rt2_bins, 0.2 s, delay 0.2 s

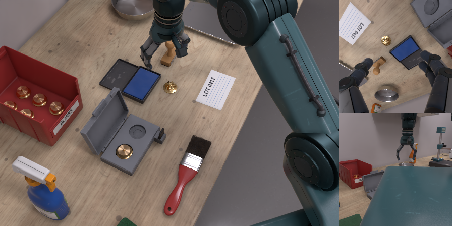R 608 126 188, 5 1 -100, -13 99 0, 74, tips 0 -44 122, 10 44 123, -10 44 123. Camera 9 331 891, 52 -19 -83, -31 -95 3

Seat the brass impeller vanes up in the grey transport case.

0 141 117 126 127 127 131 100 128 129 128 128 125 128 128 125 128
